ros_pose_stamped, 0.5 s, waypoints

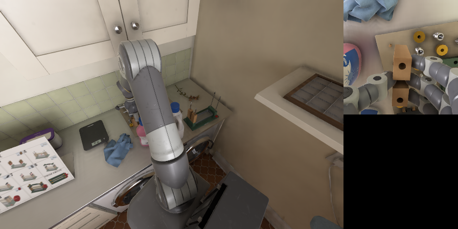R 571 -189 134, 0 0 -100, 90 -44 0, 13, tips 0 -19 174, 30 20 177, 0 17 177, -30 20 177. Base. Head -49 49. Camera -8 98 861, 43 -49 -76, -75 -66 0
pose: {position: {x: 0.5705, y: -0.1888, z: 0.1337}, orientation: {x: -0.848, y: -0.530, z: -0.001, w: 0.000}}
gripper: {position: 0.0129}
thumb: {thumb_x: 0.0000, thumb_y: -0.0189, thumb_z: 0.1743}
index: {index_x: 0.0303, index_y: 0.0201, index_z: 0.1773}
middle: {middle_x: 0.0000, middle_y: 0.0173, middle_z: 0.1769}
ring: {ring_x: -0.0303, ring_y: 0.0198, ring_z: 0.1774}
base: {forward: 0.0000, left: 0.0000, turn_left: 0.000}
head: {pan: -0.849, tilt: 0.860}

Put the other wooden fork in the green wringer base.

pose: {position: {x: 0.5093, y: -0.3507, z: 0.1984}, orientation: {x: -0.949, y: -0.314, z: -0.034, w: -0.002}}
gripper: {position: 0.0000}
thumb: {thumb_x: 0.0000, thumb_y: 0.0057, thumb_z: 0.1621}
index: {index_x: 0.0303, index_y: 0.0037, index_z: 0.1715}
middle: {middle_x: 0.0000, middle_y: 0.0050, middle_z: 0.1725}
ring: {ring_x: -0.0303, ring_y: 0.0034, ring_z: 0.1716}
head: {pan: -0.847, tilt: 0.861}
